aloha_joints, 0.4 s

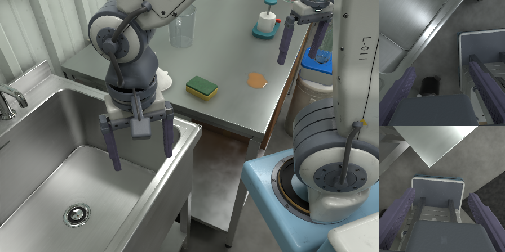R joints -28 17 112 0 50 28, 615 -8 1157, 0 0 -100, 0 -100 0, 80. L joints 58 4 132 0 44 -58, 432 430 1151, 0 0 -100, 0 -100 0, 80. Torso joints 855. Camera 93 471 1571, 65 -24 -72, -33 -94 2
[1.016, 0.077, 2.301, -0.002, 0.762, -1.014, 1.00, -0.486, 0.301, 1.960, 0.000, 0.881, 0.485, 1.00, 0.855]

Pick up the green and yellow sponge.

[0.965, 0.083, 2.317, 0.015, 0.737, -0.976, 1.00, -0.447, 0.277, 1.997, 0.000, 0.867, 0.402, 1.00, 0.855]
